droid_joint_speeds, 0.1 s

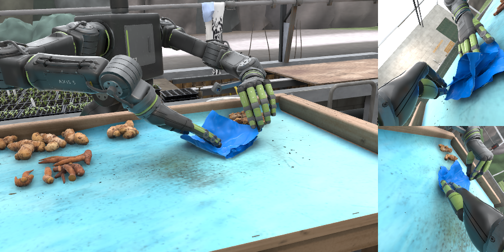R joints 67 76 -70 87 112 -62 -59, 475 -406 887, 6 -5 -100, 50 87 -1, 32, tips 56 104 74, 25 144 96, 3 157 97, -18 144 99, -40 123 85. L joints 74 -12 -77 39 125 -19 -78, 615 -274 949, 43 -53 -73, -7 79 -61, 0, tips 15 -34 127, 21 -48 125, 4 -47 125, -12 -47 121, -28 -49 109. Torso joints 375. Camera 843 -971 1181, -48 82 -31, 87 49 -5

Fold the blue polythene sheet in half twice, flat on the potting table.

[0.00, 0.00, 0.00, 0.00, 0.00, 0.00, 0.00, 0.70, 0.000, 0.000, 0.000, 0.000, 0.000, 0.000, 0.000, 0.000, 0.000, 0.000, 0.000, 0.000, 0.000, 0.000, 0.000, 0.00, 0.00, 0.00, 0.00, 0.00, 0.00, 0.00, 1.00, 0.000, 0.000, 0.000, 0.000, 0.000, 0.000, 0.000, 0.000, 0.000, 0.000, 0.000, 0.000, 0.000, 0.000, 0.000, 0.000]
